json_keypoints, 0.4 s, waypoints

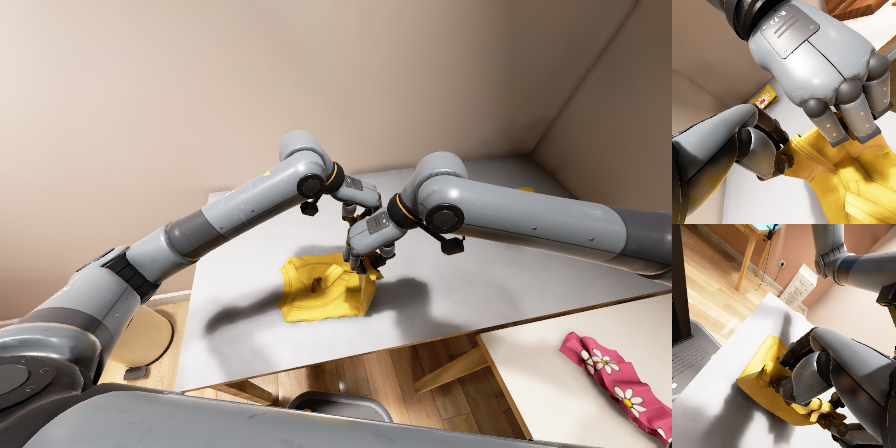R 389 -32 954, 2 -8 -100, -21 97 -9, 7, tips 18 37 121, 25 60 123, 6 61 124, -13 57 121. L 493 -13 954, 1 -8 -100, -21 97 -8, 6, tips 17 -38 122, 25 -59 124, 6 -60 124, -13 -56 121. Base. Camera 126 8 1407, 62 7 -78, 11 -99 0
{"right": {"points": [386.9, -22.3, 1073.6, 392.0, -45.6, 955.2, 386.5, -19.4, 952.9], "thumb": [17.6, 37.3, 121.5], "index": [24.7, 60.0, 123.4], "middle": [5.6, 61.1, 124.0], "ring": [-13.5, 57.3, 121.0]}, "left": {"points": [491.5, -3.3, 1073.4, 490.1, -0.1, 952.7, 495.5, -25.0, 954.7], "thumb": [17.0, -37.8, 122.2], "index": [24.6, -59.4, 124.4], "middle": [5.6, -60.1, 124.0], "ring": [-13.3, -55.5, 121.3]}, "base": [0.0, 0.0, 0.000]}

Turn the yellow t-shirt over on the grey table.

{"right": {"points": [363.2, 94.7, 1027.9, 370.0, 65.7, 911.3, 365.9, 85.0, 907.9], "thumb": [18.2, 40.7, 120.4], "index": [24.7, 57.5, 122.7], "middle": [5.6, 60.6, 123.6], "ring": [-13.7, 57.9, 121.0]}, "left": {"points": [468.2, 113.4, 1028.5, 469.1, 104.0, 908.4, 473.3, 84.7, 911.6], "thumb": [17.7, -43.2, 120.5], "index": [24.7, -54.8, 123.0], "middle": [5.6, -57.6, 123.1], "ring": [-13.4, -55.3, 121.3]}}
